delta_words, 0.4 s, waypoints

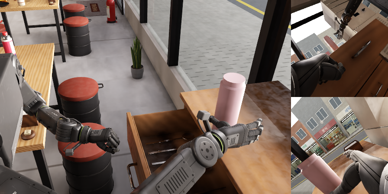R 239 462 590, 15 18 97, 99 0 -15, 81, tips 13 -31 89, 18 110 90, 3 111 91, -11 111 87, -26 105 69. L -90 704 706, 70 71 -11, -70 70 11, 0, tips 29 -55 85, 17 -35 53, 4 -34 54, -8 -32 49, -18 -32 46. Camera 1601, 0 56 83, 100 -1 0

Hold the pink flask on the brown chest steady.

R right 6 down 8 away 38 tipaway 0t500502502i500497502m500499500r500497503l501498503 L right 0t500500500i500500500m500501501r500500500l500500501
